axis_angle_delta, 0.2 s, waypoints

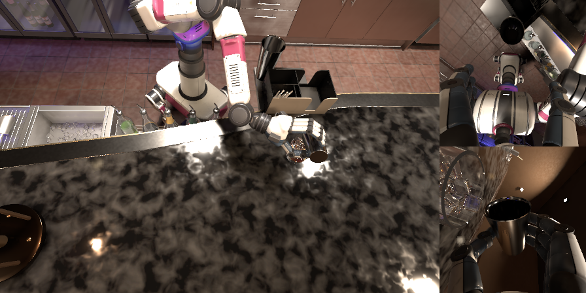R 814 -250 167, 96 28 2, -14 41 90, 48, tips 0 -37 145, 23 30 146, 0 29 146, -23 29 146. L 389 -21 366, 0 0 -100, 0 -100 0, 126, tips 0 76 145, 23 -74 147, 0 -74 147, -23 -74 147. Camera 760 -663 744, -23 34 -91, 74 67 7

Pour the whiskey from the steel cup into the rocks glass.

right position: 0.0 0.0 0.0; gripper: 3.4; thumb: 0.0 1.5 -0.3; index: 0.0 -1.0 -0.2; middle: 0.0 -0.8 -0.1; ring: 0.0 -0.8 -0.1
left position: 0.0 0.0 0.0
